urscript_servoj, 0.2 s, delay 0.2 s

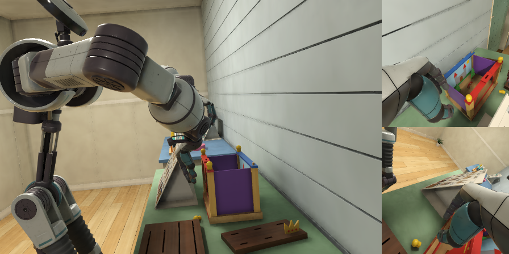R joints 104 51 -117 118 109 -35 -65, 499 -81 933, 14 8 -99, -34 94 3, 15, tips 21 33 153, 23 83 155, 9 54 93. L joints 125 70 -121 122 -92 37 -150, 584 215 1102, -13 -26 -96, -89 45 0, 38, tips 21 -29 153, 30 -87 154, 6 -87 155. Torso joints 539. Base. Camera 474 -1225 1252, 4 99 -11, 100 -5 -9
servoj([1.8121, 0.8911, -2.0467, 2.0564, 1.9075, -0.6083, -1.1342]) # right
rq_move(222) # right
set_thumb([0.021, 0.033, 0.153]) # right
set_index([0.023, 0.083, 0.155]) # right
set_middle([0.009, 0.054, 0.093]) # right
servoj([2.1847, 1.2197, -2.1164, 2.1295, -1.5975, 0.6413, -2.6145]) # left
rq_move(174) # left
set_thumb([0.021, -0.029, 0.153]) # left
set_index([0.030, -0.087, 0.154]) # left
set_middle([0.006, -0.087, 0.155]) # left
set_torso([0.539])
set_base([0.000, 0.000, 0.0000])

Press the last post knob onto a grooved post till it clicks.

servoj([1.6806, 0.9085, -2.0255, 1.9895, 1.9082, -0.5537, -1.3763]) # right
rq_move(221) # right
set_thumb([0.021, 0.032, 0.154]) # right
set_middle([0.009, 0.054, 0.092]) # right
servoj([2.1842, 1.2192, -2.1168, 2.1286, -1.5966, 0.6408, -2.6156]) # left
